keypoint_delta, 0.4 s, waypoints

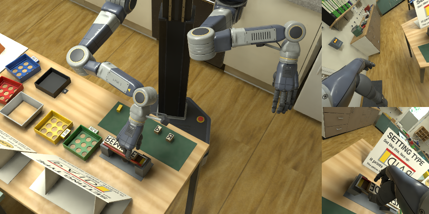R -88 1306 742, 2 100 -1, -54 0 -84, 23, tips 15 20 124, 15 73 125, 7 44 69, -10 41 59, -22 40 54. L 414 1108 858, 0 100 0, 13 0 99, 96, tips 15 12 123, 21 -106 124, 4 -106 125, -13 -107 122, -28 -104 102. Base. Camera 1408, 1 81 59, 100 -1 0

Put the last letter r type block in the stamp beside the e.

R507485504497500508504501494t500499500i500500500m499500505r500500503l500499504 L500500500500500500500500500 B500500500
